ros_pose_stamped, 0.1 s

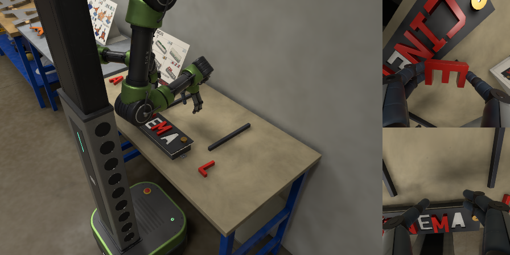R 305 -115 144, 0 1 -100, 0 -100 -1, 64, tips 0 -41 145, 12 40 147, -12 40 147. L 240 87 125, 1 -1 -100, 74 67 0, 74, tips 0 45 145, 12 -46 146, -12 -46 147. Base. Camera -412 -993 961, 49 59 -64, 77 -64 0
right_pose: {position: {x: 0.3050, y: -0.1154, z: 0.1439}, orientation: {x: -1.000, y: 0.000, z: -0.002, w: 0.004}}
right_gripper: {position: 0.0639}
right_thumb: {thumb_x: 0.0000, thumb_y: -0.0410, thumb_z: 0.1452}
right_index: {index_x: 0.0115, index_y: 0.0399, index_z: 0.1468}
right_middle: {middle_x: -0.0115, middle_y: 0.0400, middle_z: 0.1467}
left_pose: {position: {x: 0.2403, y: 0.0874, z: 0.1254}, orientation: {x: 0.407, y: 0.913, z: -0.001, w: 0.005}}
left_gripper: {position: 0.0739}
left_thumb: {thumb_x: 0.0000, thumb_y: 0.0451, thumb_z: 0.1449}
left_index: {index_x: 0.0115, index_y: -0.0459, index_z: 0.1465}
left_middle: {middle_x: -0.0115, middle_y: -0.0459, middle_z: 0.1465}
base: {forward: 0.0000, left: 0.0000, turn_left: 0.000}

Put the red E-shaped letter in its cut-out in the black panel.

right_pose: {position: {x: 0.3049, y: -0.1155, z: 0.1439}, orientation: {x: -1.000, y: 0.000, z: -0.001, w: 0.004}}
right_gripper: {position: 0.0641}
right_thumb: {thumb_x: 0.0000, thumb_y: -0.0406, thumb_z: 0.1452}
right_index: {index_x: 0.0115, index_y: 0.0403, index_z: 0.1468}
right_middle: {middle_x: -0.0115, middle_y: 0.0403, middle_z: 0.1467}
left_pose: {position: {x: 0.2120, y: 0.0438, z: 0.1226}, orientation: {x: 0.612, y: 0.790, z: -0.002, w: 0.000}}
left_gripper: {position: 0.0592}
left_thumb: {thumb_x: 0.0000, thumb_y: 0.0215, thumb_z: 0.1419}
left_index: {index_x: 0.0115, index_y: -0.0249, index_z: 0.1444}
left_middle: {middle_x: -0.0115, middle_y: -0.0250, middle_z: 0.1445}
base: {forward: -0.0001, left: 0.0000, turn_left: 0.000}
